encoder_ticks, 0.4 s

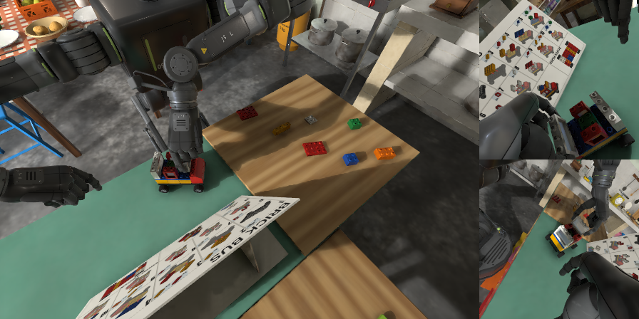R joints 113 89 -93 101 126 -87 -65, 369 -407 113, 0 0 -100, 17 98 0, 51, tips 15 1 124, 15 92 125, 6 43 74, -10 40 66, -22 39 59. L joints 121 3 -101 102 76 -60 71, 425 -151 108, 0 1 -100, -81 59 1, 39, tips 15 -9 125, 15 -81 125, 7 -45 63, -10 -42 56, -22 -41 51. Torso joints 207. Base. Camera 768 -229 592, -44 32 -84, 59 80 -1
3333,3064,987,3196,3486,1060,1304,51,15,1,124,15,92,125,6,43,74,-10,40,66,-22,39,59,3424,2084,897,3206,2912,1365,2856,39,15,-9,125,15,-81,125,7,-45,63,-10,-42,56,-22,-41,51,207,0,0,2048

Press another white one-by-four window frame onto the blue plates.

3333,3064,987,3197,3487,1061,1305,51,15,1,124,15,93,125,6,44,74,-10,40,66,-21,40,58,3404,2058,887,3190,2883,1372,2877,24,17,-39,119,18,-52,119,7,-45,63,-10,-41,57,-21,-41,52,207,0,0,2048
